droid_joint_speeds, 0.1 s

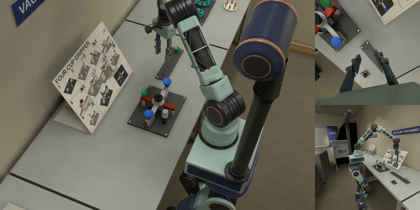R joints 25 42 -30 91 24 54 51, 409 -389 151, 0 0 -100, 92 -40 0, 50. Torso joints 387. Base. Camera -70 937 1424, 23 -61 -76, -92 -39 4

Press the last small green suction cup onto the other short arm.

[0.44, 0.48, 0.06, -0.78, 0.07, 0.29, -0.16, 0.64, 0.000, 0.000, 0.000, 0.00]
